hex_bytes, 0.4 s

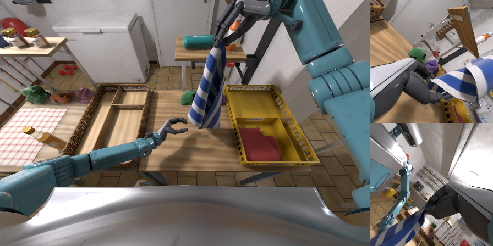R 96 169 369, -59 77 -24, -71 -64 -29, 0, tips 17 43 123, 21 56 125, 5 47 126. L 0 525 322, 100 -4 7, 5 -23 -97, 42, tips 15 -18 124, 21 -75 125, 4 -75 125. Base. Head 0 57. Camera 661, 0 84 54, 100 0 0

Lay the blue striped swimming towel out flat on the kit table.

800800800800800800FFF8008008008008008008008008006DF7AE98B80E9CD6CB90C800800800800800800800800800800800800800800
